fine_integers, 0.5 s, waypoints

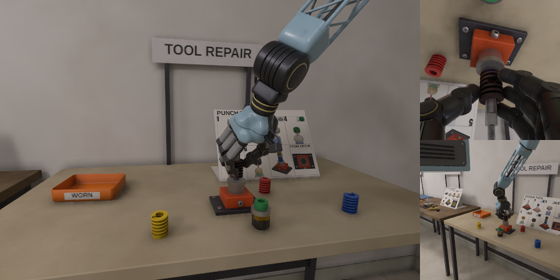R 686 356 955, 45 27 -85, -46 89 4, 32, tips 0 -26 175, 30 20 176, 0 29 179, -30 18 176. Camera 89 371 1124, 98 11 -18, 11 -99 1
68612,35583,95489,-6005,25405,2187,3185,0,-2636,17506,3034,2012,17607,0,2880,17870,-3034,1845,17608

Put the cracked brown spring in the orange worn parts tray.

68551,35596,101979,-6012,25401,2176,1720,0,-1771,17225,3034,1985,17603,0,1838,17635,-3034,1818,17603
